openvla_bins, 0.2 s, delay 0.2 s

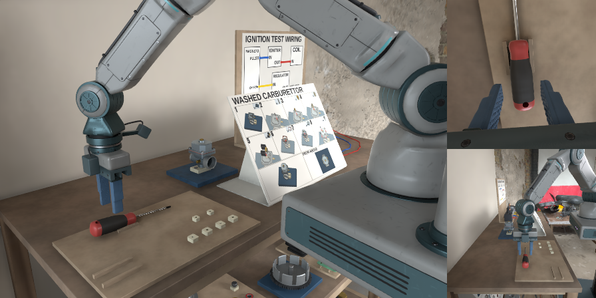R -239 114 754, 0 95 30, 70 22 -68, 44. Base. Camera 407, 0 -96 -30

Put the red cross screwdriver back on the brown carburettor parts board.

138 104 119 128 128 128 101 128 128 128
